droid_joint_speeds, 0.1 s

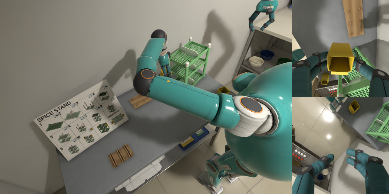R joints 96 92 -61 111 114 -105 2, 362 -338 377, 0 0 -100, 73 68 0, 28, tips 0 -23 145, 12 22 146, -12 22 147. L joints 98 63 -80 91 -73 83 31, 498 198 255, 1 -12 -99, 96 -28 4, 49, tips 0 33 145, 12 -33 146, -12 -33 147. Torso joints 487. Base. Camera -89 596 883, 60 -26 -76, -52 -85 -12

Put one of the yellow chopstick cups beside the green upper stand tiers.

[0.00, 0.00, 0.00, 0.00, 0.00, 0.00, 0.00, 0.78, 0.000, 0.000, 0.000, 0.000, 0.000, 0.000, 0.000, 0.000, 0.000, 0.12, -0.22, -0.01, -0.19, 0.07, 0.00, 0.80, 0.73, 0.000, 0.000, 0.000, 0.000, 0.000, 0.000, 0.000, 0.000, 0.000, 0.000, 0.000, 0.000, 0.00]
